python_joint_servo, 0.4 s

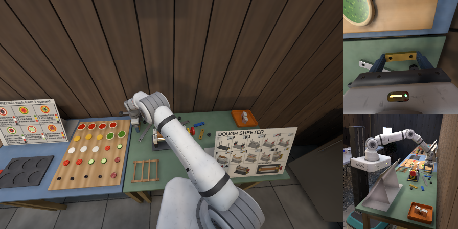R joints -50 69 63 0 48 122, 504 523 14, 0 0 -100, 95 31 0, 84. Torso joints 602. Base. Camera 0 166 810, 64 13 -76, 20 -98 0
arm.servo_j([-0.867, 1.208, 1.102, 0.001, 0.833, 2.124])
arm.gripper.move(0.084)
torso.move(0.602)
base.move(0.000, 0.000, 0.000)

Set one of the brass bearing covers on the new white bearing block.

arm.servo_j([-0.868, 1.176, 1.126, 0.001, 0.840, 2.125])
arm.gripper.move(0.074)
